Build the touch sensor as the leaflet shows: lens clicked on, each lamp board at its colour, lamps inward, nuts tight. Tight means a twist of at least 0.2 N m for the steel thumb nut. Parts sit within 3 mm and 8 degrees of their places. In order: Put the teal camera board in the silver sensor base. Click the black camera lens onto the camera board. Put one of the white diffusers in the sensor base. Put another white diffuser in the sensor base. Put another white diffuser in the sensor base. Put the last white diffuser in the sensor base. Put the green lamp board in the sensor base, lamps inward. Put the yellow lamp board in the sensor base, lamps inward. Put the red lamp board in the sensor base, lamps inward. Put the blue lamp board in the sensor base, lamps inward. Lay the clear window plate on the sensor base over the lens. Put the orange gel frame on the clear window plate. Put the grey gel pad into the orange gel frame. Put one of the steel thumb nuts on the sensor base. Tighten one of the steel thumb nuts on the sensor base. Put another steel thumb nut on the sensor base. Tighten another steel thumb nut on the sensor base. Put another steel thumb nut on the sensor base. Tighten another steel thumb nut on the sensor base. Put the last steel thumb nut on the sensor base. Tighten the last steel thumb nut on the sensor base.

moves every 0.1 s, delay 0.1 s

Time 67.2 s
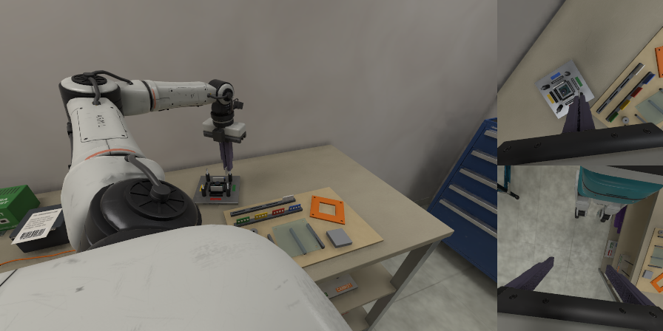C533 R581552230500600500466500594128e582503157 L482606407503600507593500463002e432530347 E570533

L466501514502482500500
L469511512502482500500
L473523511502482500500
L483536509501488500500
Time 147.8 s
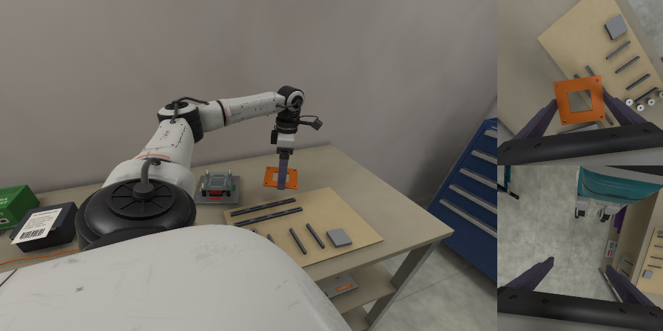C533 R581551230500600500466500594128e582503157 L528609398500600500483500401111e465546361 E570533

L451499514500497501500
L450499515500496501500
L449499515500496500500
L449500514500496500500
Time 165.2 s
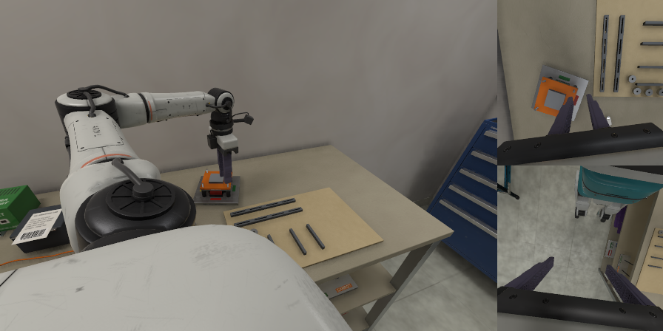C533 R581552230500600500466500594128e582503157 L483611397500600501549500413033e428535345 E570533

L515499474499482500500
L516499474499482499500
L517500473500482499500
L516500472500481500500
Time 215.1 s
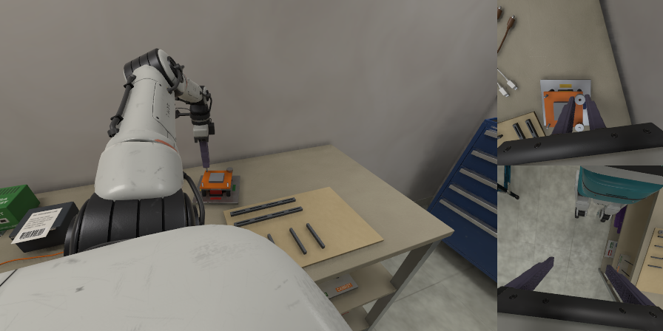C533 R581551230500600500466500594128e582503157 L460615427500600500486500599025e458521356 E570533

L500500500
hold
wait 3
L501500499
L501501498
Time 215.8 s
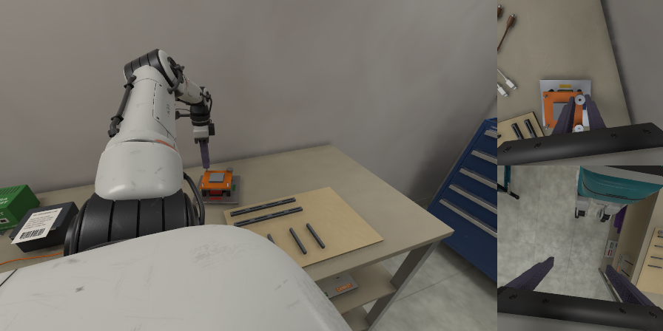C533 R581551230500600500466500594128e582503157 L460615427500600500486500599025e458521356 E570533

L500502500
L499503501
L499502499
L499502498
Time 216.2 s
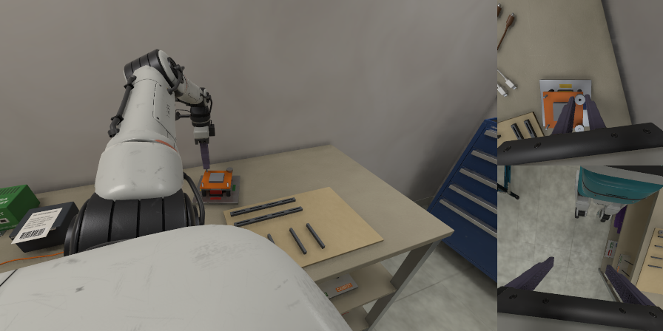C533 R581551230500600500466500594128e582503157 L460616427500600500486500599025e458522357 E570533

L500501498
L501500498
L502501499
L501501501
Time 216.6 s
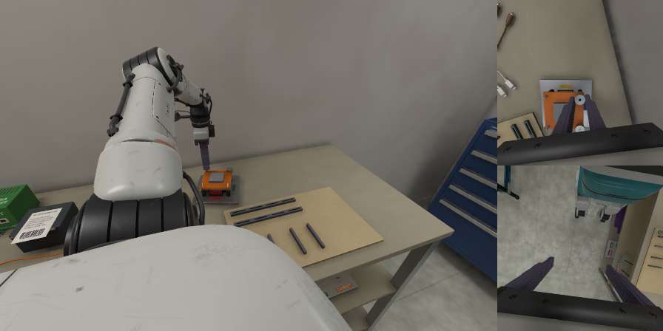C533 R581551230500600500466500594128e582503157 L460616426500600501486499599025e458521356 E570533

L500501501499499500500
L499501501
L500501500
L500502499
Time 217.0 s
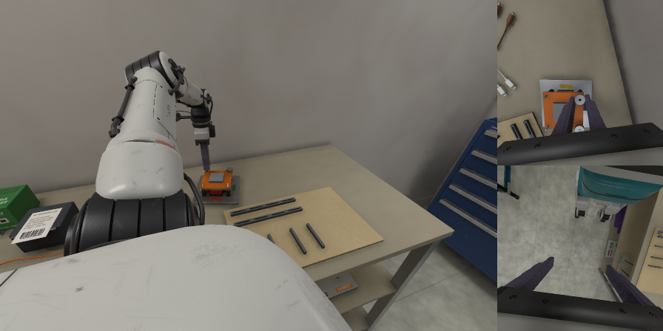C533 R581551230500600500466500594128e582503157 L460617426500600500485500599025e458522357 E570533

hold
hold
hold
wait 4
L501502500
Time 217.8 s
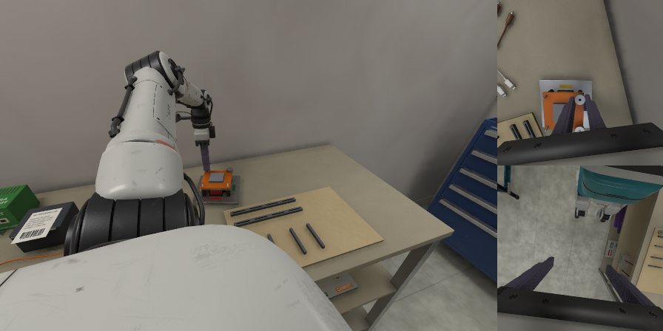C533 R581551230500600500466500594128e582503157 L460617426500600500485500599025e458522357 E570533

L501503500
L500504500
L500503499500504499500
L500502499500522500500
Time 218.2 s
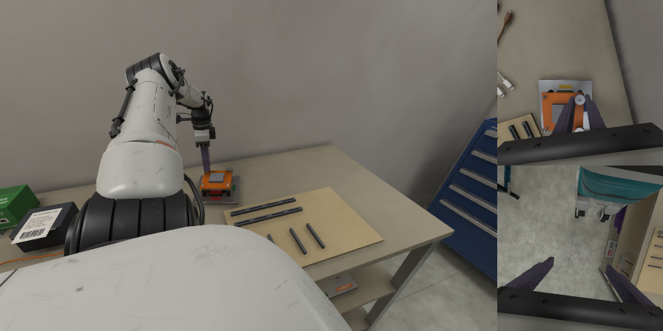C533 R581551230500600500466500594128e582503157 L460619426500600500486500599025e458523357 E570533

L500502498500540500500
L500502498500549500500
L500502498500551500500
L500502498500550500500
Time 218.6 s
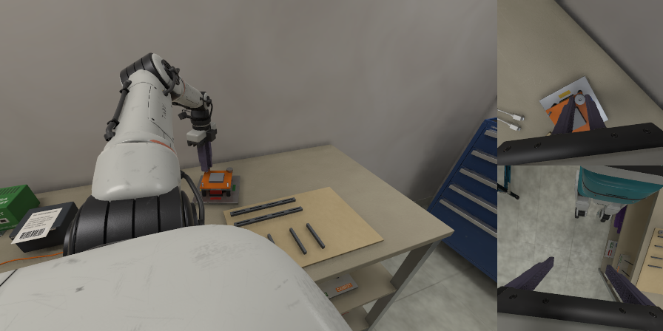C533 R581551230500600500466500594128e582503157 L460619426500600501544500590025e456523356 E570533

L500502498499550500500
L500502499499551500500
L500502499499551500500
L500502499500550500500
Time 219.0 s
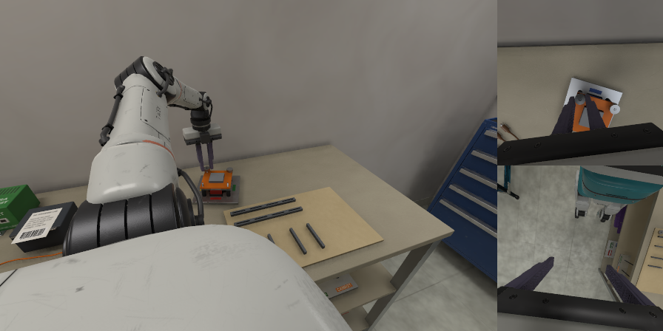C533 R581551230500600500466500594128e582503157 L460619426500600500594500533025e453525356 E570533

L500502499500550500500
L500502499499551500500
L500502499499551500500
L501502500500550500500
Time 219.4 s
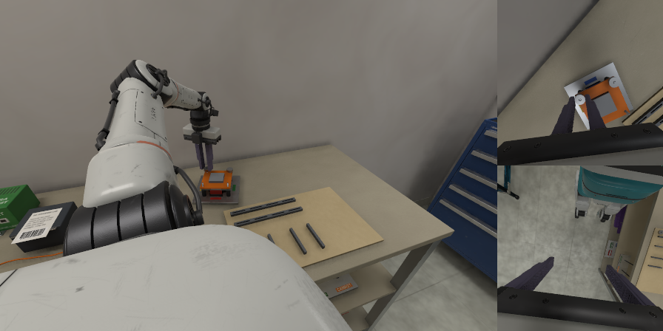C533 R581551230500600500466500594128e582503157 L460619426500600500591500458025e451526356 E570533

L501502500500550500500
L501502500499550500500
L501502500499550500500
L501502500500551500500
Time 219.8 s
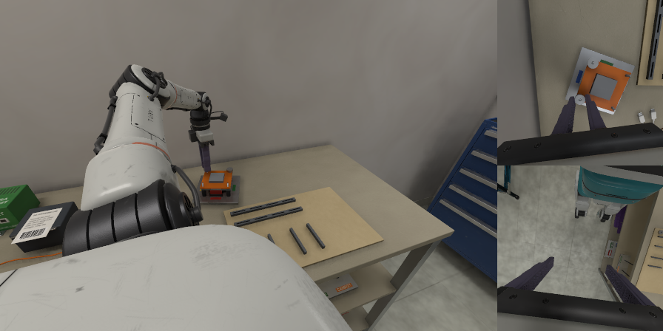C533 R581551230500600500466500594128e582503157 L460619426500600500536500407025e450528356 E570533

L501502500500551499500
L501502500499550499500
L501502500500550500500
L501502500500550500500
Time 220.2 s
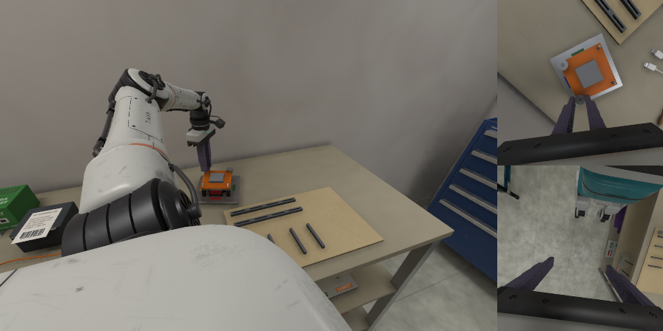C533 R581551230500600500466500594128e582503157 L460619427500600500461500408025e449530355 E570533

L502502500499550500500
L502502500499550500500
L502502500500547500515
L502502500500529500508
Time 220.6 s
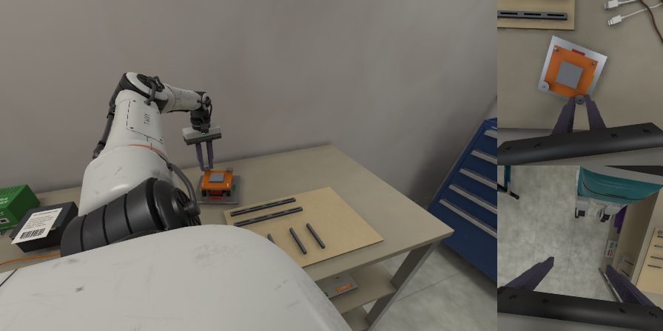C533 R581551230500600500466500594128e582503157 L460619427500600500408500461025e448531356 E570533

L501502500500511500500
hold
L500500501500495500500
L499499500500476500500
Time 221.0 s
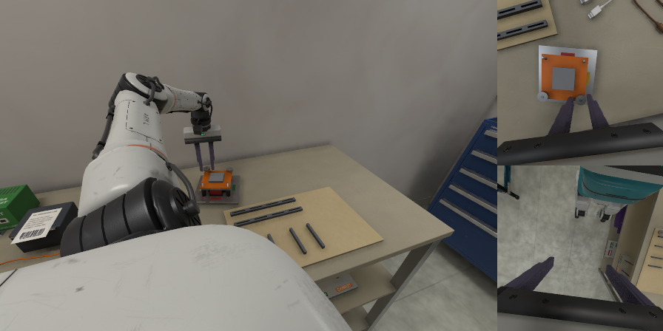C533 R581551230500600500466500594128e582503157 L460619427500600500403500477033e448531355 E570533

L499499499500456500500
L499499500500447500500
L500500500500445500500
L499500499500445500500
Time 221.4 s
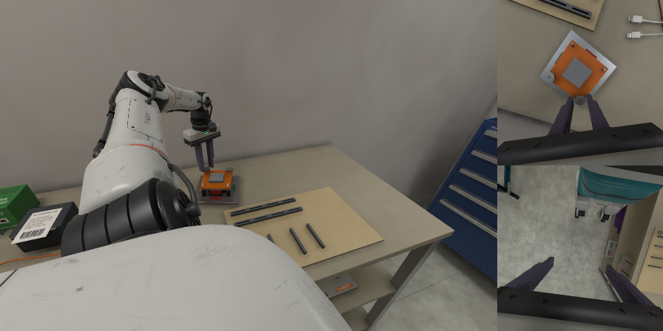C533 R581551230500600500466500594128e582503157 L460619427500600500437500422033e448530356 E570533

L499500499500446500500
L500500499500446500500
L501500500501446500500
L500500499501446500500
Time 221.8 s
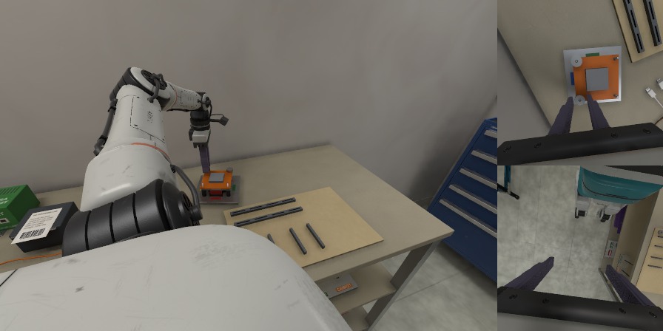C533 R581551230500600500466500594128e582503157 L460619426500600500516500401033e449529356 E570533

L500500499500446500500
L500500499500446499500
L501500499500445500500
L501499500500445500500
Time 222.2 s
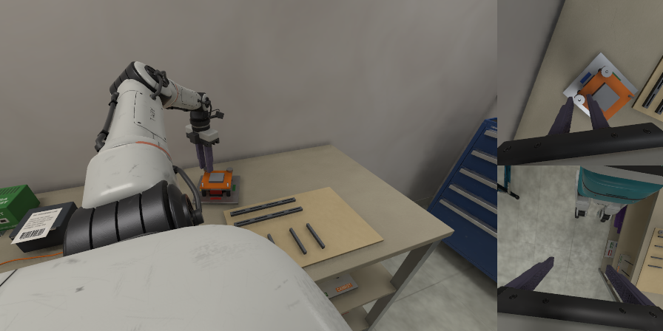C533 R581551230500600500466500594128e582503157 L460619426500600500584500446033e450527355 E570533

L501499501500446500500
L501500501500446500500
L501501500500446500500
L501500500500446500500
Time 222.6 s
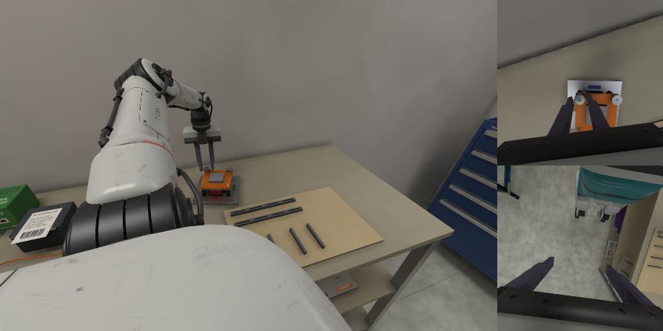C533 R581551230500600500466500594128e582503157 L460619426500600500596500527033e453525356 E570533

L501500500500446500500
L500500501500446500500
L500500501500446500500
L500500501500446500500e504499501
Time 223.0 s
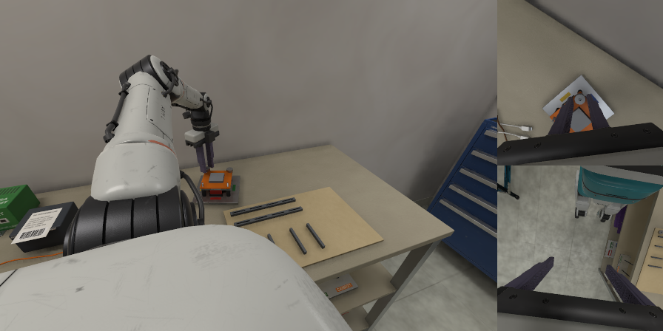C533 R581551230500600500466500594128e582503157 L461619426500600500545500589033e455524356 E570533

L500500501500445500500
L500501500500445500500
L499500500500446500500
L499500500500446500500
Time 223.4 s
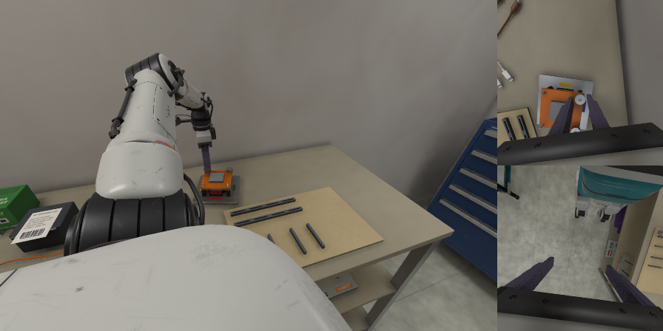C533 R581551230500600500466500594128e582503157 L461619426500600500463500593033e458523357 E570533

L500499501500450500467
L500500500499470500500
L500500500499490500500
hold
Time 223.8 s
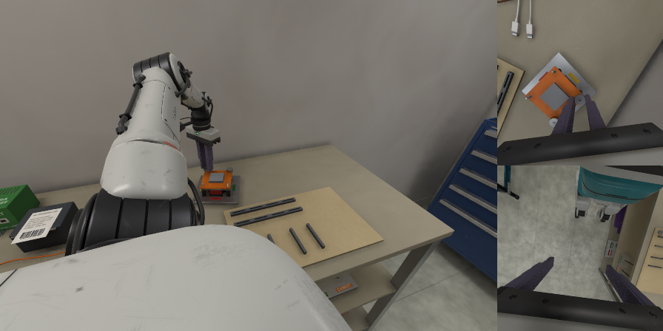C533 R581551230500600500466500594128e582503157 L460619427500600500418500558025e461522357 E570533

hold
hold
hold
L501501499500524500500
L501501499500547500500
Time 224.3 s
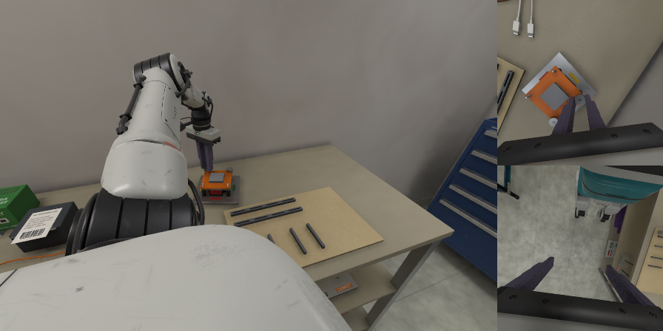C533 R581551230500600500466500594128e582503157 L460619427499600500421500561025e461523357 E570533

L501501498500554500500
L501501498500554500500
L501501498499554500500
L500500498499555500500
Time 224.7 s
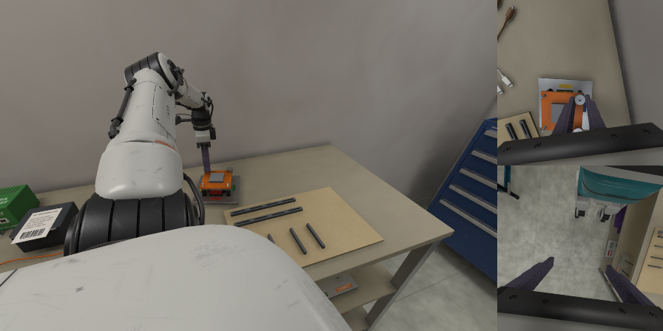C533 R581551230500600500466500594128e582503157 L461619426499600501491499600025e458523357 E570533

L500500498499555499500
L500500498499555499500
L500500498500554500500
L500500498500554500500
